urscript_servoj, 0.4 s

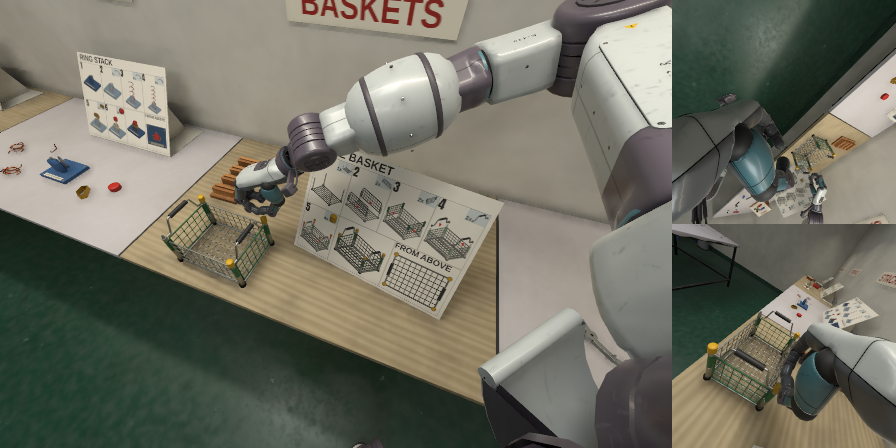R joints 117 50 -118 118 57 -30 44, 640 -70 983, 3 12 -99, 72 69 11, 0, tips 24 50 132, 29 63 134, 9 55 85. L joints 63 99 -62 88 154 -75 84, 524 592 1135, 33 -94 3, 5 5 100, 5, tips 24 -40 133, 27 -76 136, 9 -54 93. Torso joints 514. Base. Head -27 51. Camera 161 -35 1480, 56 -29 -77, -46 -89 0
servoj([2.0349, 0.8717, -2.0608, 2.0578, 0.9989, -0.5160, 0.7667]) # right
rq_move(255) # right
set_thumb([0.024, 0.050, 0.132]) # right
set_index([0.029, 0.063, 0.134]) # right
set_middle([0.009, 0.055, 0.085]) # right
servoj([1.0991, 1.7343, -1.0835, 1.5445, 2.6927, -1.3158, 1.4680]) # left
rq_move(245) # left
set_thumb([0.024, -0.040, 0.133]) # left
set_index([0.027, -0.076, 0.136]) # left
set_middle([0.009, -0.054, 0.093]) # left
set_torso([0.514])
set_base([0.000, 0.000, 0.0000])
set_head([-0.4742, 0.8849])

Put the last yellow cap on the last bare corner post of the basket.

servoj([2.1035, 0.9491, -1.9392, 2.1857, 0.9008, -0.8426, 1.1965]) # right
set_thumb([0.025, 0.041, 0.133]) # right
set_index([0.027, 0.075, 0.134]) # right
set_middle([0.008, 0.055, 0.091]) # right
servoj([1.0984, 1.7334, -1.0837, 1.5446, 2.6916, -1.3152, 1.4689]) # left
set_thumb([0.024, -0.041, 0.133]) # left
set_index([0.026, -0.076, 0.136]) # left
set_base([0.000, 0.000, -0.0003])
